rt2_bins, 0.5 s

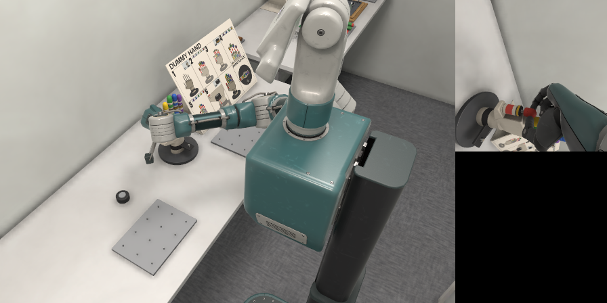R 588 -231 930, 3 -72 -69, 100 0 5, 5, tips 18 33 106, 18 60 108, 6 45 63, -10 43 56, -22 42 51. Base. Camera -84 516 1809, 35 -61 -71, -87 -50 0

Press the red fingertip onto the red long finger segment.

0 127 128 125 128 128 128 255 128 128 128 128 128 128 128 128 128 128 128 128 128 128 128 128 128 128
